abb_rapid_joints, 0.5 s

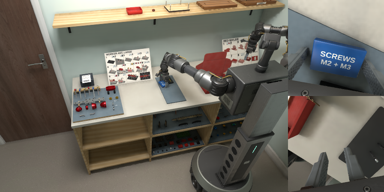R joints 123 41 -120 100 -74 26 -80, 530 -325 1048, 0 10 -100, 72 -69 -7, 30. L joints 92 27 -128 52 -60 23 40, 646 399 823, 0 0 -100, 99 17 0, 100. Torso joints 720. Base. Camera -801 983 2037, 72 -20 -66, -27 -96 0
T_ROB_R: MoveAbsJ [123.0,41.5,-120.2,99.8,-73.9,25.8,-79.7], vmax, fine, tool0;
T_ROB_R: g_MoveTo 30.0;
T_ROB_L: MoveAbsJ [91.7,26.8,-128.2,51.5,-59.9,23.3,40.1], vmax, fine, tool0;
T_ROB_L: g_MoveTo 100.0;
Set_torso [720.5];
Set_base [0.0,0.0,0.0];

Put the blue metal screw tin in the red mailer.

T_ROB_R: MoveAbsJ [123.0,41.5,-120.2,99.8,-73.9,25.8,-79.6], vmax, fine, tool0;
T_ROB_L: MoveAbsJ [92.5,27.3,-127.9,52.7,-60.6,23.0,40.3], vmax, fine, tool0;
T_ROB_L: g_MoveTo 68.0;
